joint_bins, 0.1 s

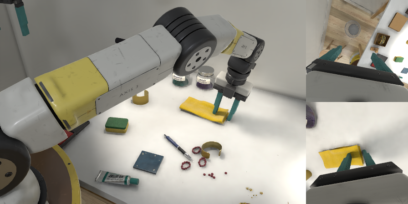R joints 26 71 15 46 -17 64 -11, 753 -361 777, 1 14 -99, -5 -99 -14, 43. L joints 13 19 -8 101 -7 57 -8, 540 350 1023, 0 0 -100, 17 -99 0, 110. Camera -65 -533 1402, 71 39 -58, 48 -88 0

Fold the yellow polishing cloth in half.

128 128 128 128 128 128 128 92 128 128 128 128 128 128 128 255
